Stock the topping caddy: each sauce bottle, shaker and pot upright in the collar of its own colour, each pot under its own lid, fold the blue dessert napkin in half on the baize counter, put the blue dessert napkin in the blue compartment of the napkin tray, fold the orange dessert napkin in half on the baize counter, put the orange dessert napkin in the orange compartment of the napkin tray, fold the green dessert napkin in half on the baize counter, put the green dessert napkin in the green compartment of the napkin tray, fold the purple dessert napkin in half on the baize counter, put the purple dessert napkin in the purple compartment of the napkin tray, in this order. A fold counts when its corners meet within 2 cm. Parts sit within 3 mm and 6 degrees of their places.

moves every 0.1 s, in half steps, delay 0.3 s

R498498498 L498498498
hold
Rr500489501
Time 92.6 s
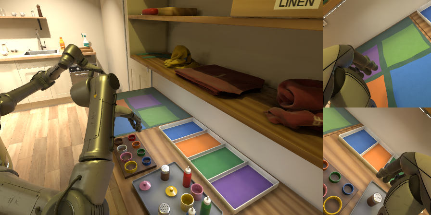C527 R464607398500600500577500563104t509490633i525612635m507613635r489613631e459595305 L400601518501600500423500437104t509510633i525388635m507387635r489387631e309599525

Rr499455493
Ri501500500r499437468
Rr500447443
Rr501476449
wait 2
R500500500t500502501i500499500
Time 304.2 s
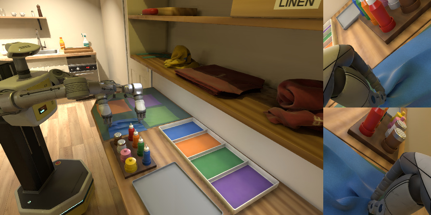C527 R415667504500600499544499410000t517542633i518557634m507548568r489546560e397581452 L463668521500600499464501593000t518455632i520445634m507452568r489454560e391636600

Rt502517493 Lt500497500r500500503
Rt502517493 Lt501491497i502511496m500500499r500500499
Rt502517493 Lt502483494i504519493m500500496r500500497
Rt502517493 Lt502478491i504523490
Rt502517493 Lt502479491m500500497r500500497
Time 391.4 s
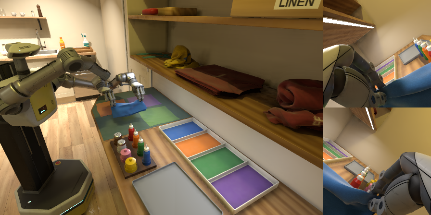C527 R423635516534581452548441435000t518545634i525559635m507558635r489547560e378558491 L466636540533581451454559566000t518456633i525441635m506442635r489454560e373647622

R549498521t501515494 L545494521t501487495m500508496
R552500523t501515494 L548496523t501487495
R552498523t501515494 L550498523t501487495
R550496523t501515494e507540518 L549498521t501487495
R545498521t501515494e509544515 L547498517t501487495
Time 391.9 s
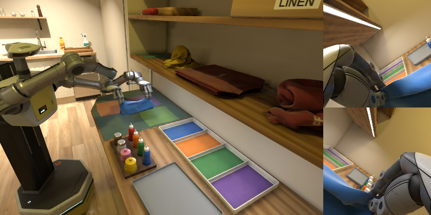C527 R436633520535580451547440436000t518545634i525559635m507558635r489547560e380565494 L480634545534579449455561565000t518456633i525441635m507442635r489454560e379642618

R539498518t501515494e511544513 L541498515t501487495
R531498514t501515494e511540509 L531496512t501487495
R521498509t501515494e508532505 L521496509t501487495
R512500503t501515494e504524504 L512498505t501487495
R504500500t501515494 Lt501487495
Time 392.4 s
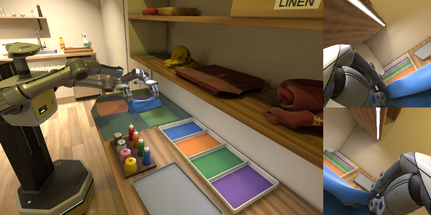C527 R449633526535580451547440436000t518545634i525559635m507558635r489547560e382574498 L492634550533579449455561565000t518456633i525441635m507442635r489454560e386636611

Rt501515494 Lt501487495
Rt501515494 Lt501487495
R498498498t501515494 Lt501487495
Rt501515494 Lt501487495
Rt501515494 Lt501487495
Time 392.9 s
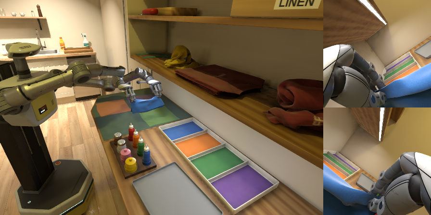C527 R451633528536580451547439436000t518545634i525559635m507558635r489547560e382576498 L495634551534579449455561565000t518456633i525441635m507442635r489454560e387635610

Rt501515494 Lt501487495
Rt501515494 Lt501487495
Rt501515494 Lt501487495
Rt501515494 Lt501487495
Rt501515494 Lt501487495
Rt501515494 Lt501487495
Rt501515494 Lt501487495
Rt501515494 Lt501487495
Rt501515494 Lt501487495
Rt501515494 Lt501487495
Rt501515494 Lt501487495
Rt501515494 Lt501487495
Rt501515494 Lt501487495
Rt501515494 Lt501487495
Rt501515494 Lt501487495
Rt501515494 Lt501487495
Rt501515494 Lt501487495
Rt501515494 Lt501487495
Rt501515494 Lt501487495
Rt501515494 Lt501487495
Rt501515494 Lt501487495
Rt501515494 Lt501487495
Rt501515494 Lt501487495
Rt501515494 Lt501487495
Rt501515494 Lt501487495
Rt501515494 Lt501487495
Rt501515494 Lt501487495
Rt501515494 Lt501487495
Rt501515494 Lt501487495
Rt501515494 Lt501487495
Rt501515494 Lt501487495
Rt501515494 Lt501487495
Rt501515494 L496500498t501487495
R498506496t501515494 L496504498500498500500t501487495
R498514496498500498500t501515494e508524499 L496510500498494498500t501487495
R496524496t501515494e514536497 L496518500498492496500t501487495
R496528496498498498500t501515494e514540495 L496524498498492496500t501487495
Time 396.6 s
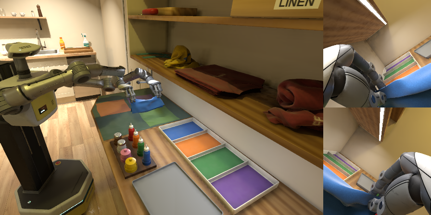C527 R452634527536580451547439436000t518545634i525559635m507558635r489547560e382576498 L495635551534579450455561565000t518456633i525441635m507442635r489454560e386635610

R496522496498498498500t501515494e510534497 L496520496498494498500t501487495
R498510496498500498500t501515494e504524502 L498510498498496498500t501487495
Rt501515494e502514504 Lt501487495
Rt501515494 L496498498500498500500t501487495
Rt501515494 Lt501487495
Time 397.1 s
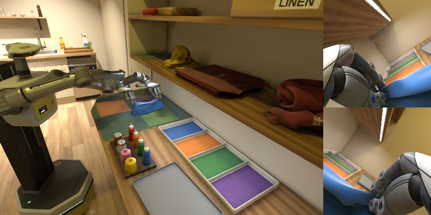C527 R452639527537578450547437437000t518545634i525559635m507558635r489547560e385583497 L495640552539578450452563561000t518456633i525441635m507442635r489454560e383641612

Rt501515494 Lt501487495
Rt501515494 Lt501487495
Rt501515494 Lt501487495
Rt501515494 Lt501487495
Rt501515494 Lt501487495
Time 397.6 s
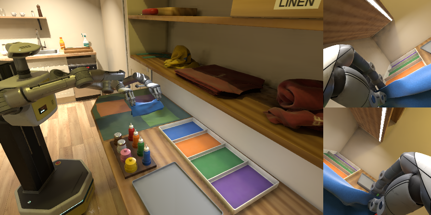C527 R451639527537578449546437438000t518545634i525559635m507558635r489547560e385583497 L495640552539577450452563560000t518456633i525441635m507442635r489454560e383641612

Rt501515494 Lt501487495 B501499500
Rt501515494 Lt501487495 B506496500
Rt501515494 Lt501487495 B514491500
Rt501515494 Lt501487495 B522485501
Rt501515494 Lt501487495 B530480501
Rt501515494 L500498494t501487495 B536476500
Rt501515494 Lt501487495 B542472500
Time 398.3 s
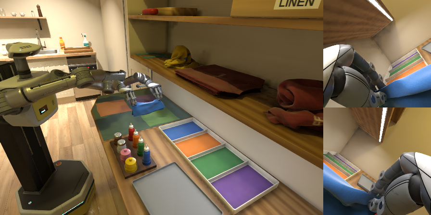C527 R456639524537578449546437438000t518545634i525559635m507558635r489547560e390583493 L500639549539577450452563560000t518456633i525441635m507442635r489454560e388641608

Rt501515494 Lt501487495 B546469501
Rt501515494 Lt501487495 B550467501
Rt501515494 Lt501487495 B552465500
Rt501515494 Lt501487495 B553464500
Rt501515494 Lt501487495 B553464501
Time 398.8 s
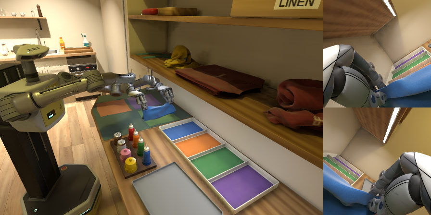C527 R478639509537578450547437438000t518545634i525559635m507558635r489547560e412583478 L522640533539578450451563560000t518456633i525441635m507442635r489454560e410641593

Rt501515494 Lt501487495 B551466501
Rt501515494 Lt501487495 B548468501
Rt501515494 Lt501487495 B544471500
Rt501515494 Lt501487495 B539474500
Rt501515494 Lt501487495 B533478500
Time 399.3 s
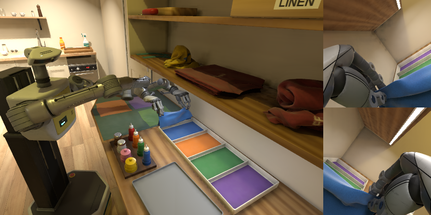C527 R505639491537578450547437438000t518545634i525559635m507558635r489547560e439583460 L548640515539578451451563560000t518456633i525441635m507442635r489454560e436641575

Rt501515494 Lt501487495 B526482501
Rt501515494 Lt501487495 B519487501
Rt501515494 Lt501487495 B511493500
Rt501515494 Lt501487495
Rt501515494 Lt501487495
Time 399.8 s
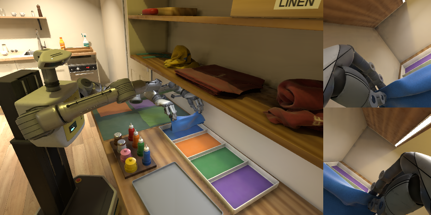C527 R521639480537578450547437438000t518545634i525559635m507558635r489547560e455583449 L564640505539578451451563560000t518456633i525441635m507442635r489454560e452641565

Rt501515494 Lt501487495
Rt501515494 Lt501487495
Rt501515494 Lt501487495
Rt501515494 Lt501487495
Rt501515494 Lt501487495
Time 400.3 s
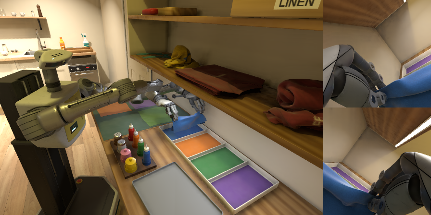C527 R522639480537578450547437438000t518545634i525559635m507558635r489547560e456583449 L565639505539577451451563560000t518456633i525441635m507442635r489454560e453641564

Rt501515494 Lt501487495
Rt501515494 Lt501487495
Rt501515494 Lt501487495
Rt501515494 Lt501487495
Rt501515494 Lt501487495
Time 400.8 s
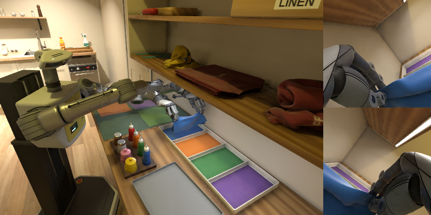C527 R522639480537578450547437438000t518545634i525559635m507558635r489547560e456583449 L565639504539577451451563560000t518456633i525441635m507442635r489454560e453641564

R496502498502500500500t501515494 L496502498t501487495
R496508496504500502500t501515494e508518495 L496508498502500502500t501487495
R494516496504500504500t501515494e509524491 L496516498504498504500t501487495
R494522496506500506500t501515494e512526493 L496520498506498504500t501487495
R494526498508502505500t501515494e508526495 L494524498506498504500t501487495
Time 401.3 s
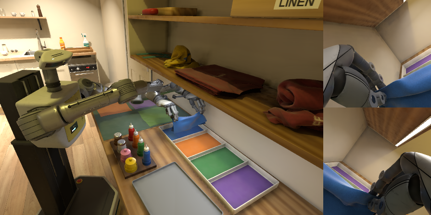C527 R522640480537579451547438437000t518545634i525559635m507558635r489547560e457584448 L565641505539578451451563560000t518456633i525441635m507442635r489454560e453641564

R494528500508502505500t501515494 L492528501506498506500t501487495
R492530503508500505500t501515494 L492530501506498506500t501487495
R490526503510500507500t501515494 L492528503506498506500t501487495
R490524507510500507500t501515494 L492526505508498505500t501487495
R489524511510500507500t501515494 L490524505510496507500t501487495
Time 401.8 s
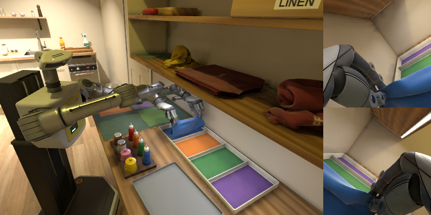C527 R520648480532583455550445433000t518545634i525559635m507558635r489547560e459589446 L564648505536582456447557563000t518456633i525441635m507442635r489454560e452643564

R489524515510500507500t501515494 L491524509511496509500t501487495
R489522517512500507500t501515494 L493524510511496509500t501487495
R489522515513500509500t501515494 L493522510511496509500t501487495
R489520513515500509500t501515494 L491518511513496511500t501487495
R489516515515500509500t501515494 L489516513515496511500t501487495
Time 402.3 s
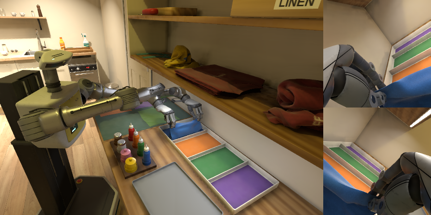C527 R518655484526589464553455428000t518545634i525559635m507558635r489547560e459592446 L562656508531588464441548565000t518456633i525441635m507442635r489454560e451643566

R487516517515500509500t501515494 L489516515515496511500t501487495
R485518517515500511500t501515494 L487518517513496513500t501487495e505476508
R487518517515500511500t501515494 L487518519513498513500t501487495e505464512
R489516517515498511500t501515494 L487516519515498515500t501487495e508464505
R487516519517498513500t501515494 L489514521517496517500t501487495
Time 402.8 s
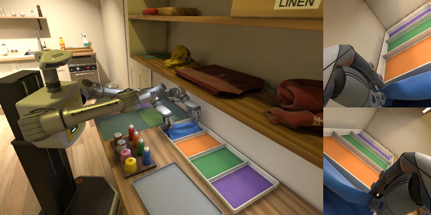C527 R515661489518595475556469423000t518545634i525559636m507558635r489547560e460595445 L560661512523594475434534568000t518456633i525441635m507442635r489454560e451640568

R487514517519500513500t501515494 L489512517517496517500t501487495
R491510513517500511500t501515494 L491506513517498513500t501487495e516472493
R493504508512500507500t501515494 L491504509513500511500t501487495e514474493
R492502506508500505500t501515494 L492502506508500507500t501487495
R494500502t501515494 L494500502504500504500t501487495
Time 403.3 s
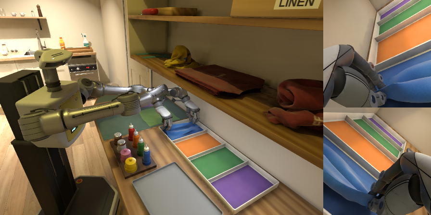C527 R512665495507599489559487420000t518545634i525559636m507558635r489547560e461598443 L557666518510599489430515569000t518456633i525441635m507442635r489454560e453632569

Rt501515494 Lt501487495
Rt501515494 Lt501487495
R498498498t501515494 Lt501487495
Rt501515494 Lt501487495
Rt501515494 Lt501487495
Rt501515494 L498498496t501487495
R498500496498500498500t501515494 L498500496498500498500t501487495
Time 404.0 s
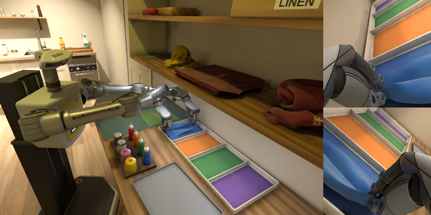C527 R511666496505600493559491420000t518545634i525559636m507558635r489547560e462599442 L556667519506600493429509570000t518456633i525441635m507442635r489454560e454630569

R498502494496500496500t501515494 L500500496496500496500t501487495
R498502496494500494500t501515494 L500502496496500494500t501487495e496504504
R500502496492500493500t501515494 L498504494494498492500t501487495e495504508
R500504494490500493500t501515494 L498504494491498491500t501487495
R500504494490500493500t501515494 L498502494491500491500t501487495
R500504494489500491500t501515494 L500504494491500491500t501487495
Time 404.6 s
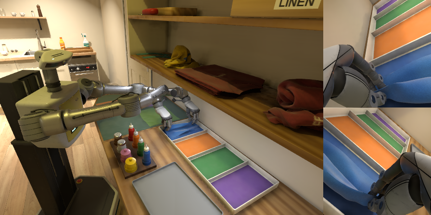C527 R512667496508599489559487420000t518545634i525559636m507558635r489547560e461599444 L556667518509599490429513569000t518456633i525441635m507442635r489454560e453631570

R501504492491500491500t501515494 L501504492492500493500t501487495
R503506490492500495500t501515494 L501508490494500494500t501487495
R503508488494500496500t501515494 L503506486494500494500t501487495
R503506488496500496500t501515494 L503506488496500494500t501487495
R499504490498500496500t501515494 L501504492t501487495
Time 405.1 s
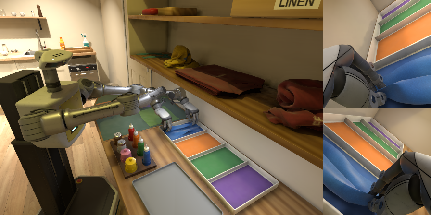C527 R513668494515597480558475422000t518545634i525559635m507558635r489547560e459600447 L557669517517597483430524568000t518456633i525441635m507442635r489454560e450635572

Rt501515494 Lt501487495
Rt501515494 L498498496t501487495
Rt501515494 Lt501487495
R498498498t501515494 Lt501487495
Rt501515494 Lt501487495
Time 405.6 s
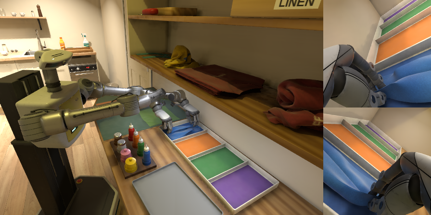C527 R514670492517596477557472423000t518545634i525559635m507558635r489547560e459601447 L558670515519596480431528567000t518456633i525441635m507442635r489454560e450637571

Rt501514494 Lt501487495
R498498498502500502500t500508497i499496498m500497498r500499502 L496498500502500502500t500493497i500503499m499503498r500501502
R498498500506500506500t499495500i500506500m500507500r500497506 L496498502504500506500t498505500i500494500m500493500r500502506
R496500500511500509500t497485501i500514500m500515500r500498507 L496498504511500509500t497514501i500487501m500486501r500501508
R496500500515500511500t497482501i500515500m500516500r500499506 L494498504513500513500t497517502i500486501m500485501r500501506
R496498502517500513500t498487500m500510500r500499506 L494494504515500515500t498512501r500501505
R496496504517500513500t499495500i500504500 L494494504515500513500m500497500
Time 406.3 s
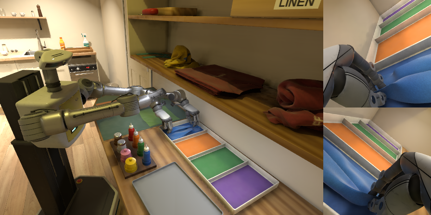C527 R513670493514597480558475422002t517543633i525561635m507561635r489544564e460601446 L558670515517597482430524568003t517458633i525438635m506438634r489455564e451635570

R496494502513500509500r500500503 L496494502511500509500t500501500r500501502
R496496500510500505500 L496496502506500508500
L498496500504500504500
hold
hold
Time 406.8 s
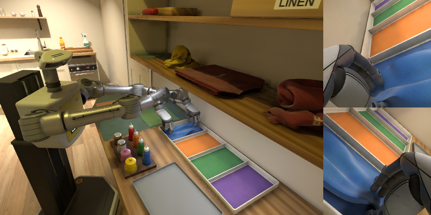C527 R513670494505600492559491420031t515527634i525574635m507574635r489543571e463601441 L557670517506600493429509569030t515473634i525426636m507426635r489457571e455630567

hold
R498492496 L496492500
R498486496 L496486500
R498480498 L496478500
R496474500 L494472500
R496472500 L494470500500502500500
